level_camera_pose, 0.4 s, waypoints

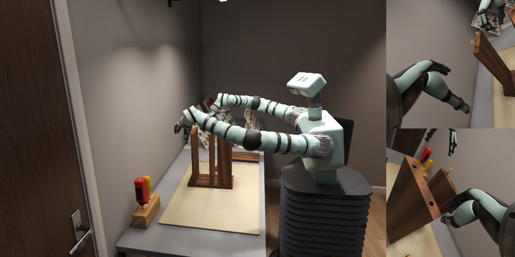R 54 508 1556, -12 99 -5, -95 -13 -30, 17, tips 13 25 104, 20 54 105, 5 54 105. L -77 470 1338, -14 96 23, 48 27 -84, 81, tips 13 10 103, 17 -89 104, 4 -90 105. Base. Camera 821, -1 31 95, 100 4 0
R513627639488599495405487470017t500500500i500500500m500500500 L481618584486596523548527416081t500500500i500500500m500500500 B500500500

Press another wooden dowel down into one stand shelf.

R519647650489599495405488470017 L483617589484596523555528421080t500499500i500500501
